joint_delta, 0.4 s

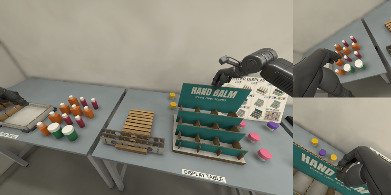R joints 92 66 -79 87 74 -66 39, 562 -404 1157, 7 14 -99, 97 -22 3, 0, tips 15 38 124, 24 54 125, 6 53 125, -10 43 56, -22 42 51. L joints 68 96 -41 118 90 -78 25, 358 429 1215, 0 0 -100, -100 0 0, 96, tips 15 12 123, 21 -106 124, 4 -106 125, -13 -107 122, -28 -104 102. Torso joints 387. Base. Head -3 39. Camera 77 -5 1491, 78 -5 -62, -6 -100 0

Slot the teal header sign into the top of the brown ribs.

R487503498505494513506499t502515495i498493497m499493496r500499500l501500500 B500500500
